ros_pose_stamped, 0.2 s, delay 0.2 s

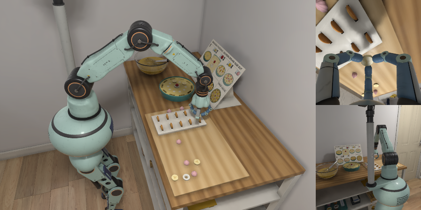R 558 -158 90, 1 -1 -100, 43 -90 1, 24, tips 0 -23 132, 17 9 132, -16 9 132. Base. Camera 104 -980 921, 21 74 -63, 96 -27 0
pose: {position: {x: 0.5585, y: -0.1581, z: 0.0901}, orientation: {x: 0.975, y: 0.222, z: 0.002, w: 0.005}}
gripper: {position: 0.0244}
thumb: {thumb_x: 0.0000, thumb_y: -0.0229, thumb_z: 0.1322}
index: {index_x: 0.0168, index_y: 0.0091, index_z: 0.1315}
middle: {middle_x: -0.0161, middle_y: 0.0092, middle_z: 0.1318}
base: {forward: 0.0000, left: 0.0000, turn_left: 0.000}

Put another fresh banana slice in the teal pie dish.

pose: {position: {x: 0.5455, y: -0.0480, z: 0.0940}, orientation: {x: 0.966, y: 0.258, z: 0.000, w: -0.001}}
gripper: {position: 0.0098}
thumb: {thumb_x: 0.0000, thumb_y: -0.0211, thumb_z: 0.1315}
index: {index_x: 0.0146, index_y: 0.0077, index_z: 0.1303}
middle: {middle_x: -0.0141, middle_y: 0.0079, middle_z: 0.1308}
base: {forward: -0.0001, left: -0.0002, turn_left: 0.000}
